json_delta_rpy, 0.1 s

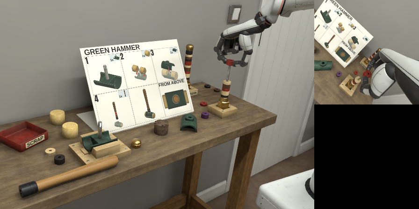R 588 16 203, 4 1 -100, 93 37 4, 12, tips 24 42 155, 25 87 157, 9 64 89, -14 60 80, -31 59 73. Base. Camera -366 848 561, 80 -44 -41, -45 -89 7

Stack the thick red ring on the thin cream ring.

{"arm": {"position": {"x": -0.2, "y": 0.1, "z": -2.4}, "grip": 0.00}}
